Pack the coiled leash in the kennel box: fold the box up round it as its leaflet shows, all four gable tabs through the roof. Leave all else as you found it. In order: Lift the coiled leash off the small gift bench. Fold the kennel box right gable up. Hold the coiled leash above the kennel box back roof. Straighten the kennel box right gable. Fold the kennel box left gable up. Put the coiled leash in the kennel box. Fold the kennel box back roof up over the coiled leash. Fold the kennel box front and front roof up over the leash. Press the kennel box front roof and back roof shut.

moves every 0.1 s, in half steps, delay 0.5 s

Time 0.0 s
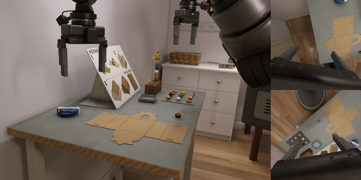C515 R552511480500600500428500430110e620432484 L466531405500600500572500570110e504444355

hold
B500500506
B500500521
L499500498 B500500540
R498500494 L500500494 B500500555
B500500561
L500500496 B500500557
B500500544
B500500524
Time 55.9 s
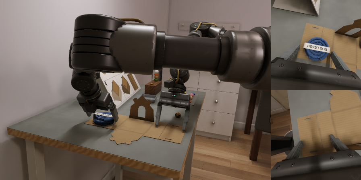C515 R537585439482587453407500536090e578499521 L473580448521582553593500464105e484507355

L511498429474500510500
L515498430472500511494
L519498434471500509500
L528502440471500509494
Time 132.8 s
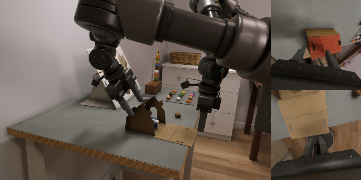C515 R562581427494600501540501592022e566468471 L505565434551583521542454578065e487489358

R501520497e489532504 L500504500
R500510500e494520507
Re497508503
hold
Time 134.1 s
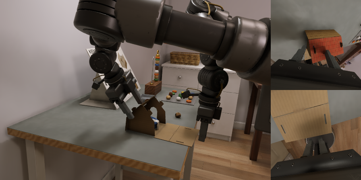C515 R563589426497600502543500590019e561482473 L505567434551583522542454578065e487491358

R496500501 L502506499
hold
hold
R496494501
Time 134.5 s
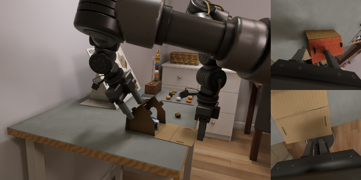C515 R562589427497600502544500590019e561481474 L505568434551583522542453578065e486491358

R496486501
R494474502501500502500
R491468504502500506500
R487464505503500507500
R483464507503500507500
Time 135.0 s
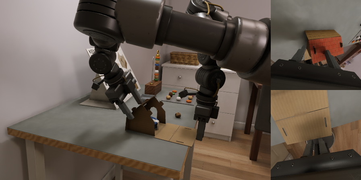C515 R561589427497600502544499590019e561482474 L505568434551583523542453578065e486492358

R480464510503500507500
R478466511503500507500
R475470512504500509500
R473476513504500509500
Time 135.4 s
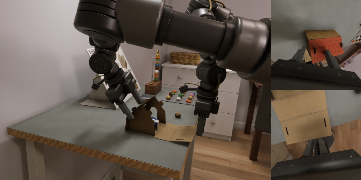C515 R560583428495600503543499590019e563477475 L505568434551583523542453578065e486492358

R480486510
hold
hold
hold
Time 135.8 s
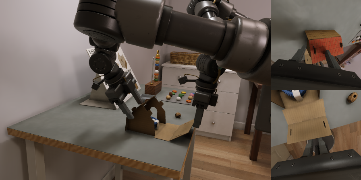C515 R557577429491599505544500590019e565472475 L505568434551583523542453578065e486492358

hold
R488492507502500506500
R473484513504500511500e511478489
R462482519508500514500e511478489
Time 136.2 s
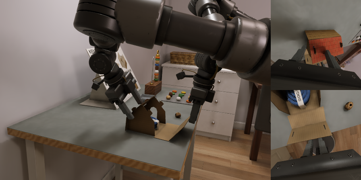C515 R554574431488599506544500590019e566469476 L505568434551583523542453578065e486492358

R458488519508500514500e505486491
R456496519504500511500e501498502
R453500523503500507500
R453506523
R458510519
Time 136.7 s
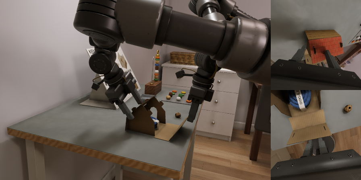C515 R551573432483598508544500590019e568466475 L505568434551583523542453578065e486492358

R467516515
R477516511
R483512507
R491506504
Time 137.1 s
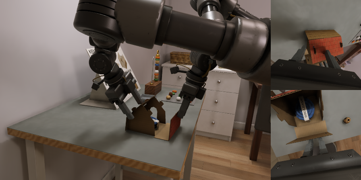C515 R544572436477597511544500590019e568466475 L505568434551583523542453578065e486492358

R496504501
hold
hold
hold
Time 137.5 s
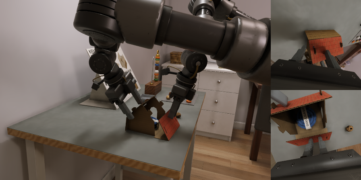C515 R537574439477597511544500590019e566469477 L505568434551583523542453578065e486492358

R513502495498500494500
R525504488496500489500
R535510484492500486500
R536518483491500482500
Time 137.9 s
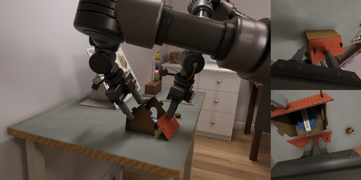C515 R535575440477597511544500590019e566470478 L505568434551583523542453578065e486492358

R533528487490500480500
R525534488489500478500
R514536492493500481500
R509532496495500487500
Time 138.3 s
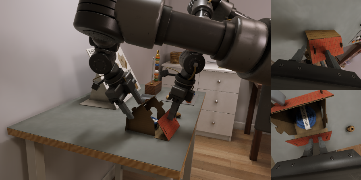C515 R538576439480597510544500590019e566471478 L505568434551583523542453578065e486492358

R506524498
R502516499
R500508500
R500504500499500498500
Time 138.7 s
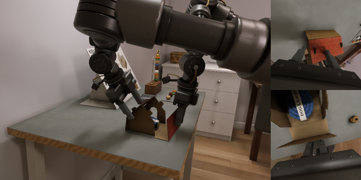C515 R544580436492600504543500590019e564476481 L505568434551583523542453578065e486492358

hold
hold
hold
hold
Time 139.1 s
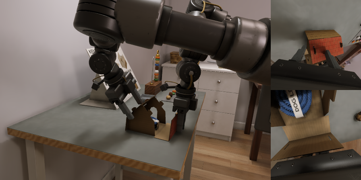C515 R545585435498600501543500590019e563481482 L505568434551583522542453578065e486492358

R498502501499500498500
R498502501499500496500
R496502501
R496502501
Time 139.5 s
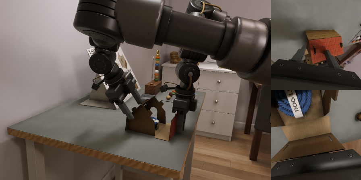C515 R545586435499600501543500590019e563481482 L505568434551583522542453578065e486492358

R497502503
hold
R498500501
hold
hold
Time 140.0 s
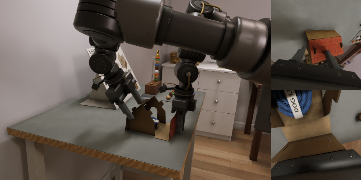C515 R545586435500600500543500590019e562482483 L505568434551583522542453578065e486492358

R496500501 L502506499
hold
R496494501 L502508499
R497488503501500502500e506484498
R495482504502500506500
R495480504504500509500
R493478503504500511500
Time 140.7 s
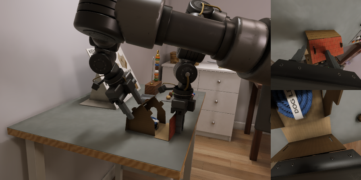C515 R545586435501600500543500590019e562482483 L505568434551583523542453578065e486492358

R491476504505500513500
R489478504506500515500
R489480504509500518500
R486484508508500516500
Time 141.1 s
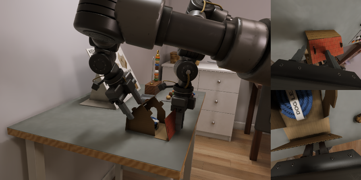C515 R544584435498600501543500590019e563480482 L505568434551583523542453578065e486492358

R484486508508500514500
R482490509505500513500
R486492508504500511500
hold
